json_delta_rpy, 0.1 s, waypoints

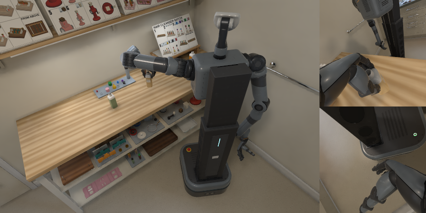R -119 -299 467, -80 -39 -46, 23 52 -82, 96, tips 17 -13 122, 29 106 123, 6 107 125, -18 107 121. L 387 415 1013, -18 5 -98, 23 97 0, 40, tips 16 -18 123, 26 -74 125, 6 -74 124, -13 -42 57. Base. Camera -859 382 1896, 71 -2 -70, -10 -99 -8

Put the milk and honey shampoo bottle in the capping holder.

{"right": {"position": {"x": -0.8, "y": -0.2, "z": -0.1}, "rotation": {"roll": 0.0, "pitch": -0.1, "yaw": 0.0}, "thumb": {"thumb_x": 0.0, "thumb_y": 0.1, "thumb_z": 0.0}}, "left": {"position": {"x": 33.1, "y": -40.4, "z": 7.3}, "rotation": {"roll": -0.4, "pitch": -0.3, "yaw": 6.5}, "grip": 0.26, "thumb": {"thumb_x": 3.0, "thumb_y": -26.6, "thumb_z": -7.0}, "index": {"index_x": -1.0, "index_y": 13.8, "index_z": -2.9}, "middle": {"middle_x": 0.0, "middle_y": 13.7, "middle_z": -4.1}, "ring": {"ring_x": 0.2, "ring_y": 0.8, "ring_z": 0.5}}, "base": {"forward": -0.2, "left": 0.0, "turn_left": 0.0}}
